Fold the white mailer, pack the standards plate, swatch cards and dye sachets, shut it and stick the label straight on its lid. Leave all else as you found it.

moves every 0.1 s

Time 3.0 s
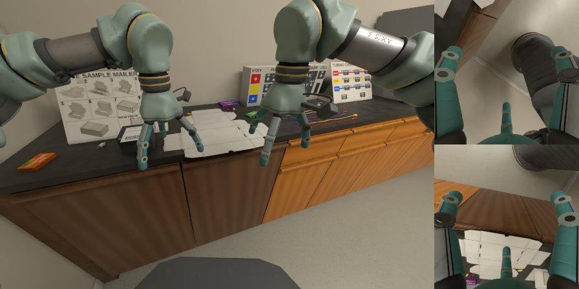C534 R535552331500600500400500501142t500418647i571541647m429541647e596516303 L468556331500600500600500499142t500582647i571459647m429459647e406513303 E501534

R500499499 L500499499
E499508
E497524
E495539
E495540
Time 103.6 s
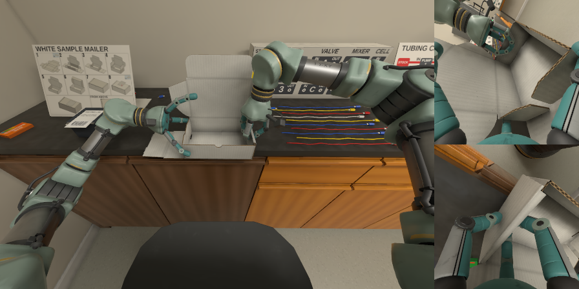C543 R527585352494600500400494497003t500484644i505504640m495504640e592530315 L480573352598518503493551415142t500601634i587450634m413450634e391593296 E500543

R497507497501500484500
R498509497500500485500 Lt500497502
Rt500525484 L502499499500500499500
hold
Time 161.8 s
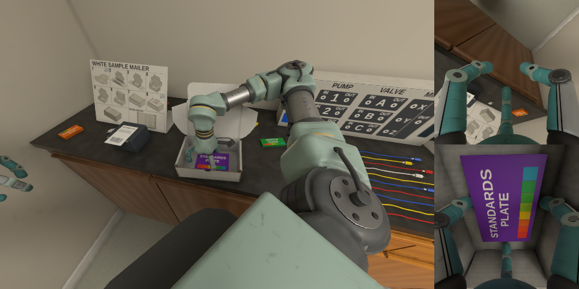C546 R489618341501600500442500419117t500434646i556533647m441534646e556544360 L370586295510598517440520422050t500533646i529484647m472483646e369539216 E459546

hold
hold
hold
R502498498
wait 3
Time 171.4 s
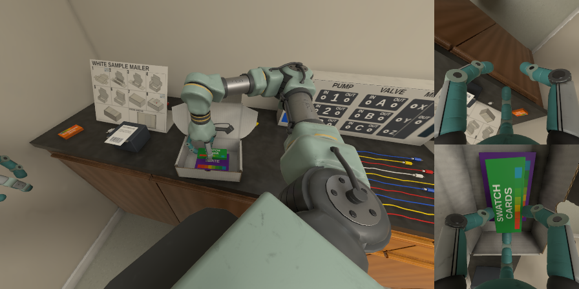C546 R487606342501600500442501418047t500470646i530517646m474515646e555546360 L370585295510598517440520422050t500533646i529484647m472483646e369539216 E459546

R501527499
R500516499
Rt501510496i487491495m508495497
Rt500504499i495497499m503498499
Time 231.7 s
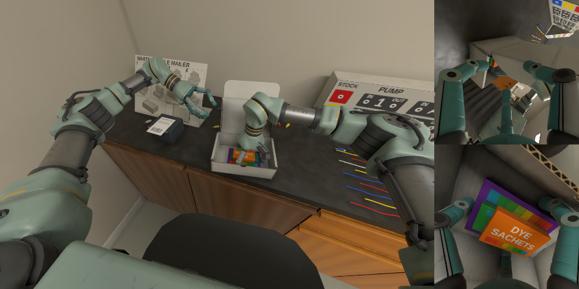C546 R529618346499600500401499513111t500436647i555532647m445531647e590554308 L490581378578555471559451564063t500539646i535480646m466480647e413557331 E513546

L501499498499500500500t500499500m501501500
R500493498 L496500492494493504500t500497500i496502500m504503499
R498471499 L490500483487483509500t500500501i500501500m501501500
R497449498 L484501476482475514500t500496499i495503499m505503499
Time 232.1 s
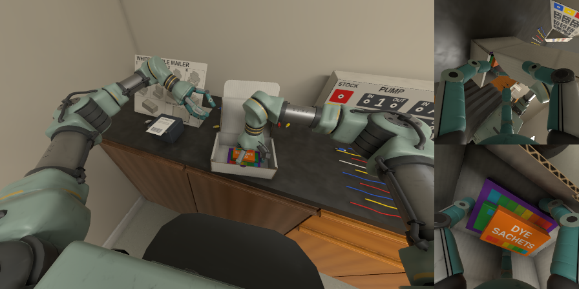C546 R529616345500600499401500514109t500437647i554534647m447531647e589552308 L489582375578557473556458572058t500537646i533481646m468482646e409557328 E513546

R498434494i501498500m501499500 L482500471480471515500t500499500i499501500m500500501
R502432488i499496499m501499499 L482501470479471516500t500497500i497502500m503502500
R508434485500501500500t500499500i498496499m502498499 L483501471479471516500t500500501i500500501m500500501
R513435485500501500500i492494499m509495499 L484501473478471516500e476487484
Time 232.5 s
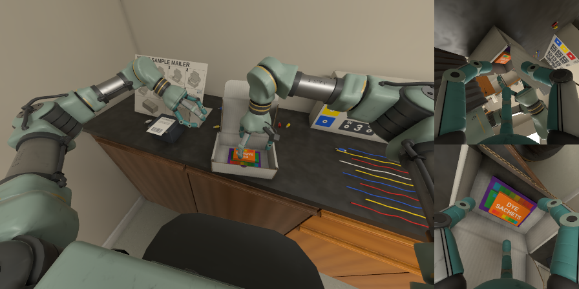C546 R529593343500600500401500514105t500437647i553531647m449529647e591537306 L482583367574566484531487594053t500535647i531483646m470483647e395556320 E513546

R517437485i490494500m510494500 L484502474479471516500t500499500i499500500
R519437493502498501500i489493500m510494500 L484502475478470516500t500499500
R521439503505495502500i489494500m509494500 L484502475478471516500t500498500i498501500m501501500
R522446520510490503500i491495500m504497500 L488503476478469515500
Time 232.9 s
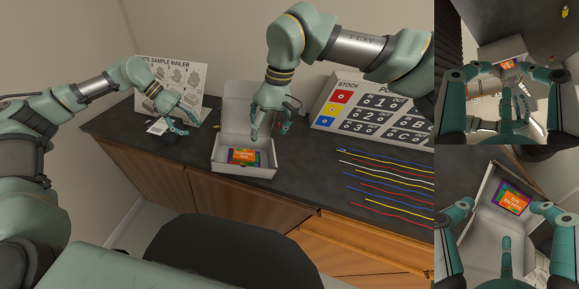C546 R535571341499600502401499512088t500436647i541524646m461523647e595522300 L476585358564576491495516599053t500534647i530483646m470483647e387551314 E513546

R522455535514485505500i496497500m504498500 L494504479478468514500m502501499
R522463545518481506500t500507500 L504507483478466513500t500499500i499501500
R522466549519480507500t500517499i488493497m514492497 L512508487479465512500t500498500i499501500m502501500
R523466550520480507500t500509500i498499500m502499500 L519509489479464511500t500496499i496502499m504502499
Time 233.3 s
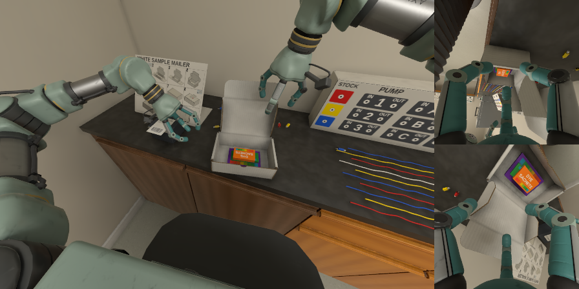C546 R542556356490597520401491491074t500444647i535520646m466519646e598517296 L475588352555583494454537581049t500532647i529484647m472484646e387549314 E513546

R523464550520481507500t500511500 L521508490479464511500t500499500i499500500m501500500
R523464551521481507500i501501501m498501501 L521509491479463510500i499501500m501500500
R522466551520480507500t500514498i484491495m515491495 L522511492480463510500t500500501i499500500e523495517
R514475553519482506500t500503500i501500500m499501500 L528518495483467509500t500497499i497502499m503502499e528499520
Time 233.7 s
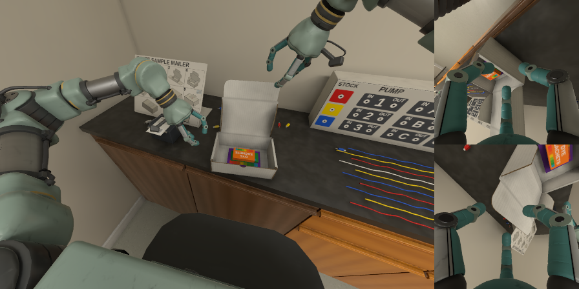C546 R549544375474589538407488465059t500456646i530517646m470517646e599518296 L481592349547588494421544541046t500531647i527484646m473484646e393548319 E513546

R502486555517486504500t500505500i504502501 L535525499486473507500t500499500i499500500m500501500e536506524
R486500554514492502500m491505502 L531523501491483504500
R475512552511496500500 L518514501495491502500
R475514536507499500500
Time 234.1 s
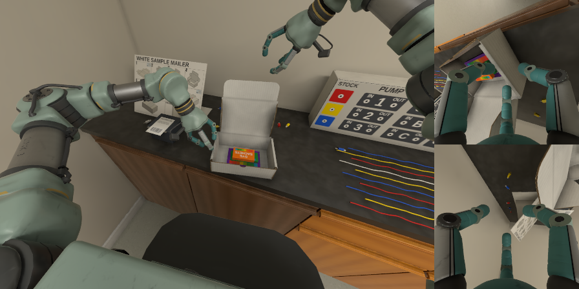C546 R548541392465581547413491451061t500460646i533519646m467519646e586522303 L490599349542591494411542515044t500530647i526485646m474485646e402549325 E513546

R482508518 L500498498
hold
hold
hold
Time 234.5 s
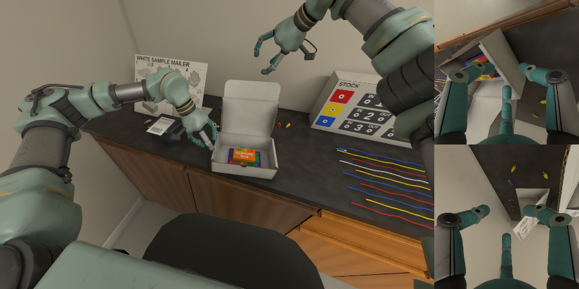C546 R542543400465579551413493451061t500461646i533519647m466519646e582523306 L491599349542591493410542513044t500530647i526485646m474485646e403549325 E513546

hold
hold
R500500498
L499499499
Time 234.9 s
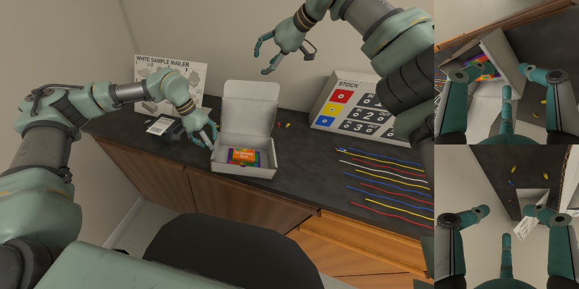C546 R542544400465579551413493451061t500461646i533519647m466519646e581523306 L491599349542591493410542513044t500530647i526485646m474485646e402549325 E513546

R502499497
hold
hold
hold
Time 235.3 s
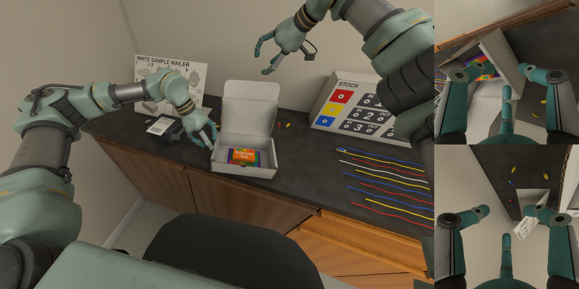C546 R543544400465579551413493451061t500461646i533519647m466519646e581523306 L491599349542591493410542513044t500530647i526485646m474485646e402549325 E513546

hold
R494508491501500499500 L501508498
R489516483502500499500 L501516497501500500500
R488517473503500499500 L501516496
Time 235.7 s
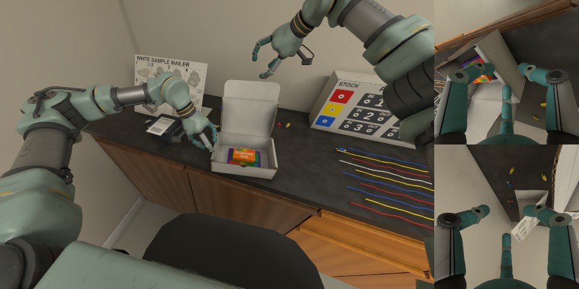C546 R540547397466578552413495451061t500461646i533519647m466519646e585525305 L491602349542590494411543514044t500530647i526484646m474485646e403551325 E513546

R492510467503500500500
R495503463503500500500 Li501501501
R495504462502500500500i506503501 Lm501501501
R494509462503500500500i512505502 Li502502502
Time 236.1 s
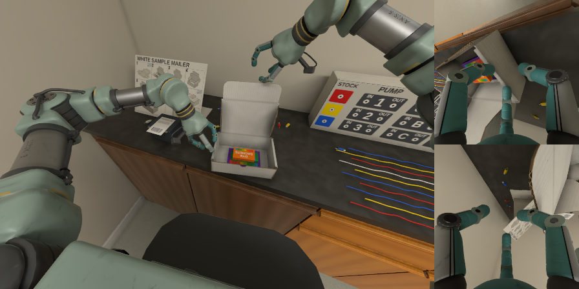C546 R539547385466576555413497451053t500461646i521515644m466519646e598528301 L491603350543590495411543514044t500530647i524484646m473485646e402552325 E513546

R493516462i516507503 Li503502502
R494525466i520508503
R495534472497500500500i526510504 Lm502500501
R496539483490500501500i533513505 Li504502502
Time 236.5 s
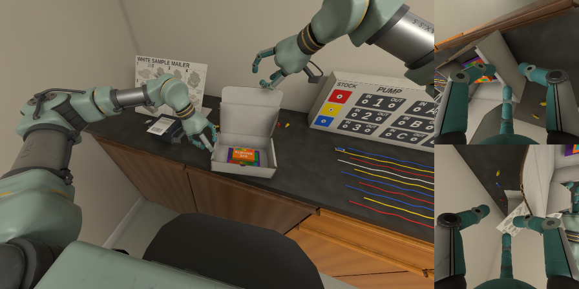C546 R537549374465576555413496451047t500461646i509514639m466519646e606529297 L491602351543590495411543514044t500530647i523485646m472486647e402552327 E513546

R496541493483500501500i540515507 Li505501502m503500501
R495542502479500502500i547515508 Li506501502m504499501
R494541507479500501500i547513505 Li507500502
R498514501481500503500i523504498 Lm503501500
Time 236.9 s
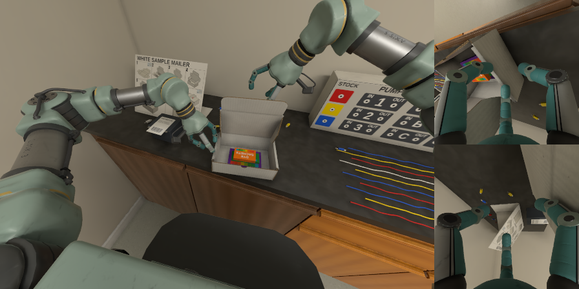C546 R536562371463587533414481453077t500461646i554529647m466519646e603532298 L491603350543590494411544513046t500530647i529482647m476484647e402552325 E513546

R500508496481500503500i509499498 Lm500501500
R501508495480501504500i500496499 Li500505501m499501500
R501510497479501504500i493494500 Li500506501
R501513499479500503500i490493500 L502505498501500501500m498500500
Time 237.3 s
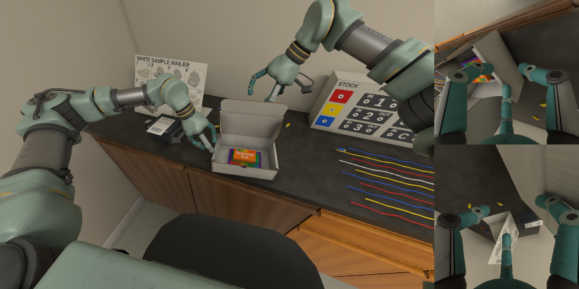C546 R536565370459591511415466460075t500461646i553524647m466519646e595531303 L491603349543590494411544513044t500530647i526483647m475486647e402552325 E513546

R501516500479500503500i489492500 Li502505502
R501521501481500503500i488493500 Li503505502
R501525501485500503500i488497500 Li502506501m498499500
R501519501491500502500i489499500 Li502506501m499499500
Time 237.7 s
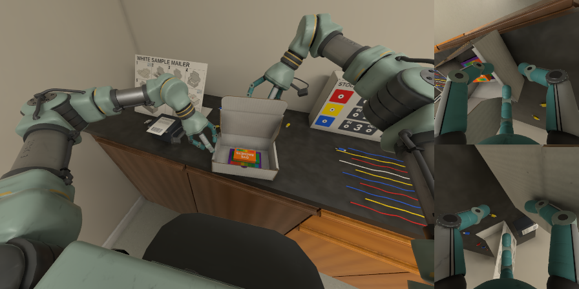C546 R536573370456589491416456469064t500461646i538517647m466519646e584533308 L491603349544590493411544514045t500530647i527483647m474485647e402552325 E513546

R501510499i493499500
Ri494501500 Li502506501
hold
Ri498502500 Li502506501
Ri500502500
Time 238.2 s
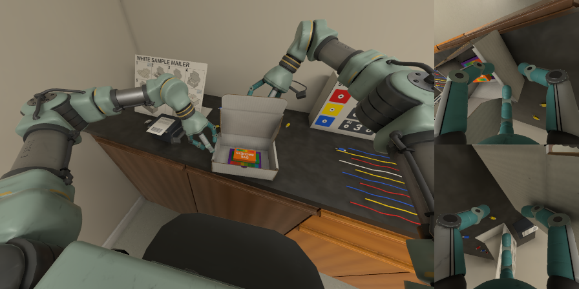C546 R536574370456589489416455470059t500461646i530518646m466519646e581534309 L491603349544590493411544514045t500530647i526484647m474485647e402552325 E513546

Ri501502500
R501499498i502502500
R502499498i503502500 Li502507501
Ri503503500 Lm500499500
Ri504502500 Lm501499499
hold
Ri504501500
Ri504501501 Li502504500m499500500
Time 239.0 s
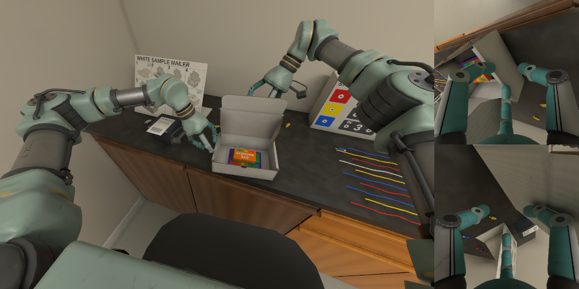C546 R536574370456589489416455470061t500461646i533520646m466519646e582534309 L491603349544590493411544514044t500530647i526486647m475484646e402552325 E513546

R502492501504500499500
R504480507510500498500
R506467512517501497500 Li502503501
R507462515520501497500 Lm499501501
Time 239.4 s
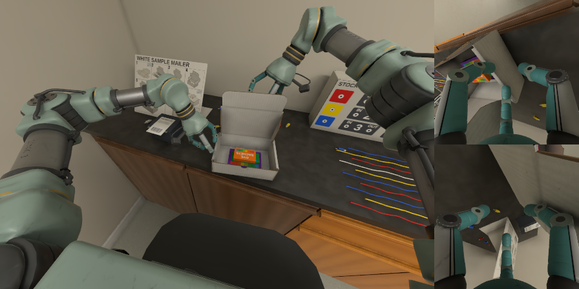C546 R537569373458591498415460466063t500461646i535520647m466519646e583531308 L491603349543590494411544514044t500530647i527486646m475485646e402552325 E513546

R507462516520501497500t500502500i497498499m503499500
R506466517518501497500t500506499i491494498m508496499 Li501502501
R505469517517501497500t500513497i483490495m516491496 Lm499500501
R504470516516501497500t500500501i500500501m499500500 Li502502502
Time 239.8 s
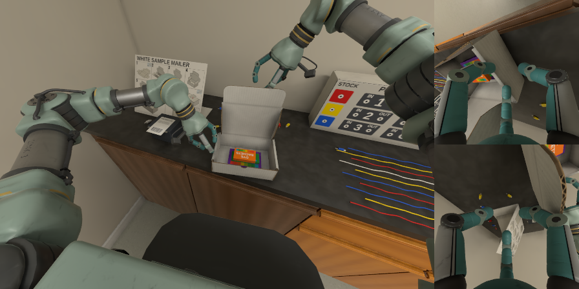C546 R539555381462590522413473458041t500470645i524514644m476514644e586525305 L491603349543590494411544514044t500530647i526486646m474485646e402552325 E513546

R503469512515500498500t500498501i503502501m496502501 Li502501502
R502467507514500498500
R501472503510500498500
R501483500506500499500
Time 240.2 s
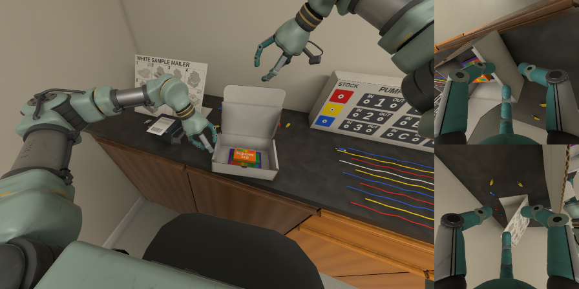C546 R540545385464586535413482455053t500465646i530517646m470517646e587520303 L491603349543590494411544514044t500530647i526486646m474485647e402552325 E513546

hold
R501499499 Li502500502
hold
hold
R498497482502500500500t500502500i497499500m503499500
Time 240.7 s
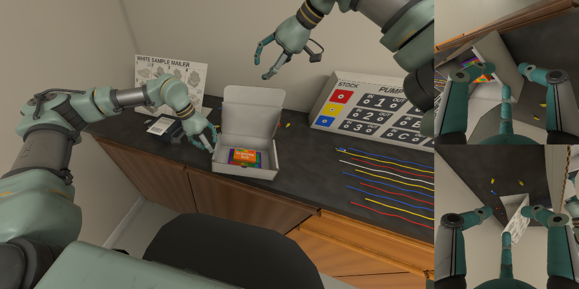C546 R540544385464586536413482455053t500465646i530517646m470517646e587519303 L491603349543590494411544514044t500530647i526486647m474485647e402552325 E513546

R495494466504500500500t500508498i491495497m509495497 Li502500501m498501500
R494491453506500499500t500504499i495497499m505497499
R493492451506500500500t500510497i488493496m512493496
R494499455t500497501i504502502m496502502
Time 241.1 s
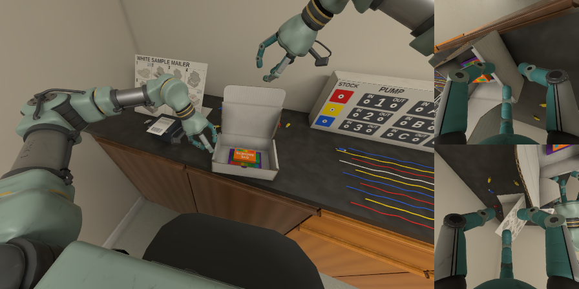C546 R538542372465584541412486454038t500472645i523513644m477513644e599519296 L491603349543590494411544514044t500530647i526486646m473486646e402552325 E513546

R495509462499499501500t500497501i503502502m497502502
R498521477494499501500t500495502i507504503m493504503 Li502499502
R500530491491500501500i501500501m499501501
R501534501492500501500t500503500i495497499m505497499 Lm500499501
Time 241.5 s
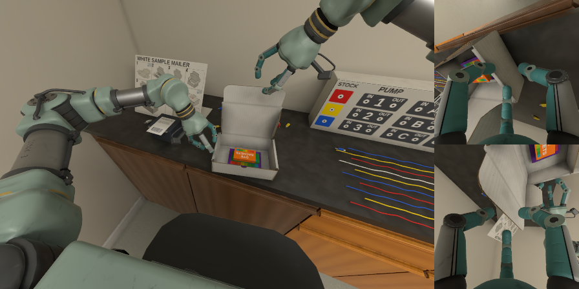C546 R536546363464585539413484454045t500469646i526515646m474515646e605522294 L491603350543590494411544514044t500530647i526486646m473485646e402552326 E513546

R501531503494500501500t500501500i500499500m500499500 Li503499502
R501520501i501501500m499500500
hold
R502501499
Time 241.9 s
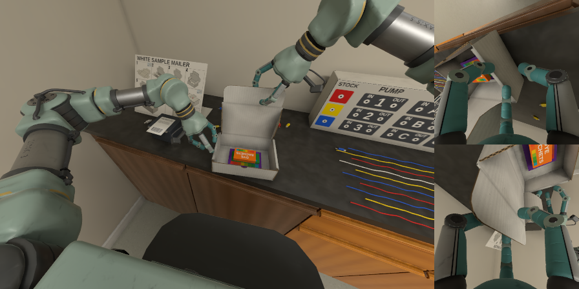C546 R536556363463587533413480455043t500470646i525515646m474514646e606527295 L491603349543590494411544514044t500530647i527485647m474485647e402552325 E513546

Rt500503500i497498500m503499500
Rt500504500i496498500m504498500 Lm499500500
R501499499t500504500i496498500
Rt500504500i496498500m504498500
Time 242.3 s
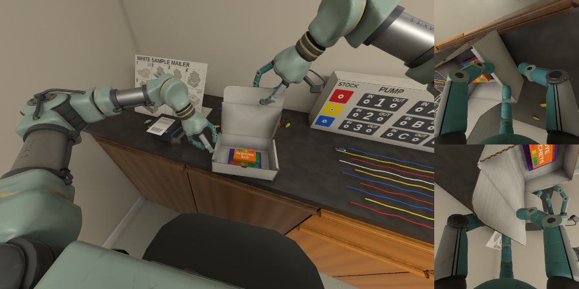C546 R536556363463587534413481455038t500473646i523513646m476513646e606527295 L491603350543590494411544514044t500530647i526485647m474485647e402552325 E513546

Rt500504500i496498500m504498500
Rt500504500i496498500m504498500 Li502499501
Rt500504500i496497500m504498500
Rt500504500i496497500m505498500
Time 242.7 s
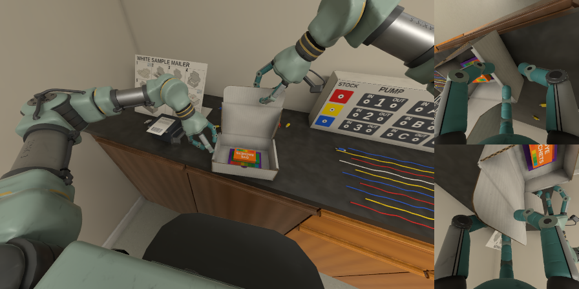C546 R536556363463587534413481455027t500478646i518511646m480511647e606527295 L491603349543590494411544514044t500530647i526485646m474485647e402552325 E513546

Rt500504500i496497500m505498500 Li502499502
Rt500504500i496498500m505498500
Rt500504500i496498500m505497500
Rt500504500i496498500m505497499
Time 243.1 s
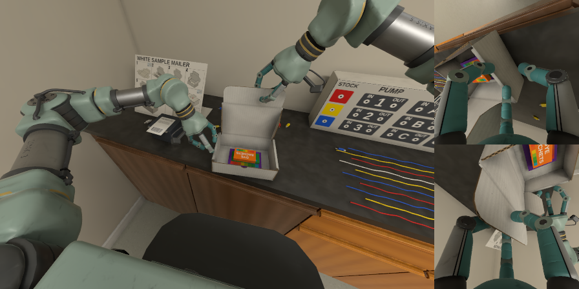C546 R536556363463587534413481455017t500483646i514508647m485509647e606527295 L491603349543590494411544514044t500530647i526485646m474485647e402552325 E513546

Rt500504500i496498500m505497499 Li502499502
Rt500504501i496497500m505497500
Rt500504500i496497500m505498500
Rt500505500i499500500m505498500
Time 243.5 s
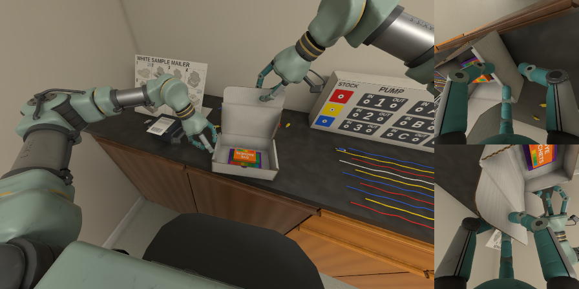C546 R536556363463587534413481455007t500488647i510506647m489505647e606527295 L491603349543590494411544514044t500530647i526485646m474485647e402552325 E513546

Rt500505500m506497499
Rt500501500i500500499m507497499
Rt500510494i483490490m516492490
Rt500520485i470482476m527486477
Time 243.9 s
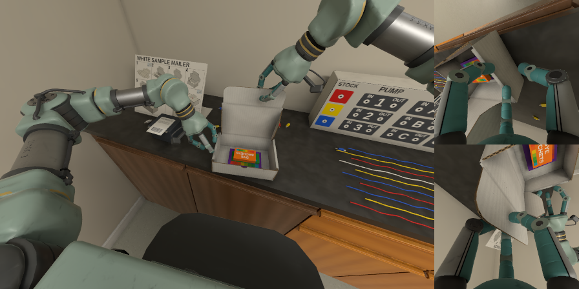C546 R536556363463587534413481455002t500492646i510506647m493503647e606527295 L491603349543590494411544514045t500530647i526485647m473485647e402552325 E513546

Rt500528479i463479466m535481464 Li502499502
Rm534483466 Lm501500500
Rm533483466
hold
Li503500502
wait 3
R501497499
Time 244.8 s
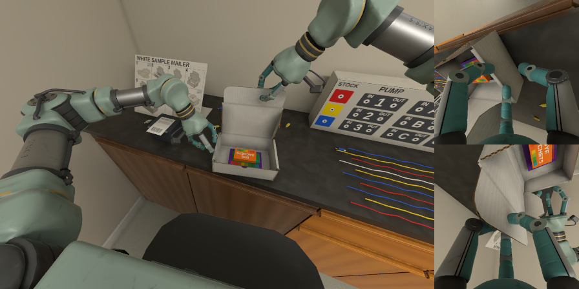C546 R536557363463587533413480455000t500493645i508505646m494501646e606527295 L491603349543590494411544514044t500530647i526484647m474485647e402552325 E513546

R501496500
Ri465480468 Li504501502
hold
hold
L501495497501501501500
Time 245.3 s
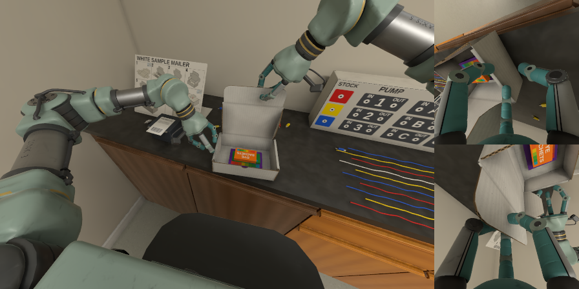C546 R536556363463587533413480455000t500493645i508505646m494501646e605527295 L491603349543590494411544514044t500530647i526484647m474485647e402552325 E513546

L502488496501502501500
L505487495i504502501
L508492496i500500499
L507506497i498500499
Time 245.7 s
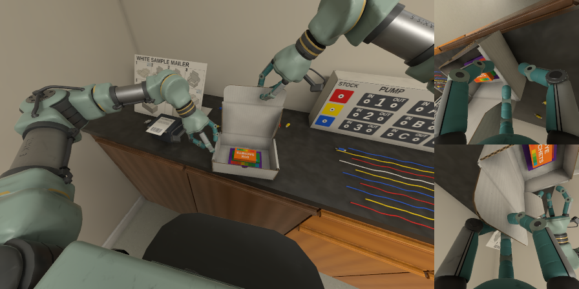C546 R536556363463587533413480455000t500493645i508505646m494501646e605527295 L492600348542590493411543516046t500530647i529486648m474485647e403550325 E513546

R501499497502500500500 L504515498i497499499
R500499494508501499500 L501515499
R499499490514501498500
R499500488519501497500 L501509499500500501500i500502501m500501500
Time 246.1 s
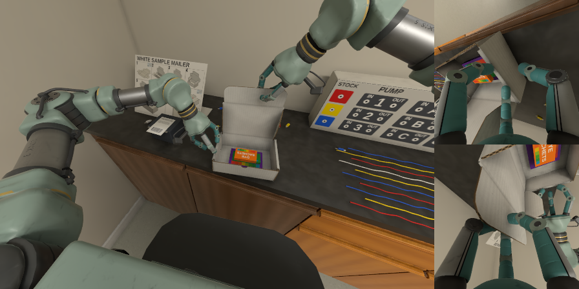C546 R536556362465585540412485454000t500493645i508505646m494501646e608528294 L493602349544590493412544516046t500530647i526483646m474483646e403552326 E513546

R499501490521501496500i466481469 Lm500502500
R500503492522501496500 Li500503501
R499505495520500497500 L501509499500500502500i500504502
R499504497514500498500m534483466 L501509499m500503501
